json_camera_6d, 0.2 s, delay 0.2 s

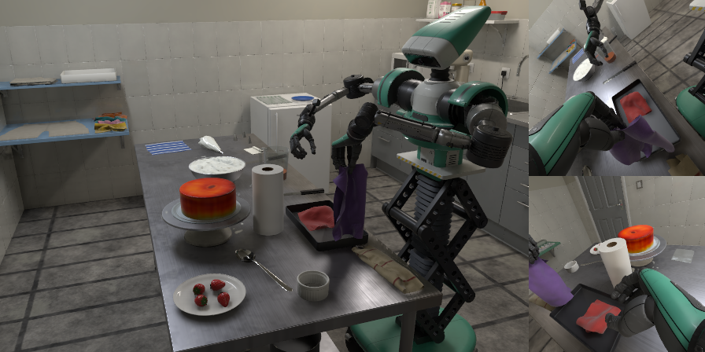R 171 -93 1795, 38 83 -42, -87 17 -45, 26, tips 15 26 124, 21 67 125, 4 67 125, -12 68 122, -28 70 109. L 271 -23 1472, 1 94 34, 33 31 -89, 0, tips 13 -39 125, 23 -50 126, 4 -50 126, -13 -47 122, -28 -49 110. Base. Camera 1594, -1 -94 -34
{"right": {"position": [0.171, -0.093, 1.795], "rotation": [0.302, -0.536, -0.788, -0.874, 0.175, -0.454], "gripper": 0.026, "thumb": [0.015, 0.026, 0.124], "index": [0.021, 0.067, 0.125], "middle": [0.004, 0.067, 0.125], "ring": [-0.012, 0.068, 0.122], "little": [-0.028, 0.070, 0.109]}, "left": {"position": [0.271, -0.023, 1.472], "rotation": [0.943, -0.126, 0.309, 0.334, 0.314, -0.889], "gripper": 0.000, "thumb": [0.013, -0.039, 0.125], "index": [0.023, -0.050, 0.126], "middle": [0.004, -0.050, 0.126], "ring": [-0.013, -0.047, 0.122], "little": [-0.028, -0.049, 0.110]}, "base": [0.000, 0.000, 0.000]}

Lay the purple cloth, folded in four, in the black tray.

{"right": {"position": [0.170, -0.094, 1.795], "rotation": [0.303, -0.536, -0.788, -0.874, 0.174, -0.454], "gripper": 0.026, "thumb": [0.015, 0.026, 0.125], "index": [0.021, 0.067, 0.125], "middle": [0.005, 0.068, 0.125], "ring": [-0.012, 0.068, 0.122], "little": [-0.028, 0.070, 0.109]}, "left": {"position": [0.269, -0.006, 1.484], "rotation": [0.943, -0.125, 0.309, 0.333, 0.315, -0.889], "gripper": 0.000, "thumb": [0.018, -0.062, 0.116], "index": [0.020, -0.036, 0.120], "middle": [0.005, -0.043, 0.122], "ring": [-0.013, -0.047, 0.122], "little": [-0.027, -0.050, 0.110]}, "base": [0.000, 0.000, 0.000]}
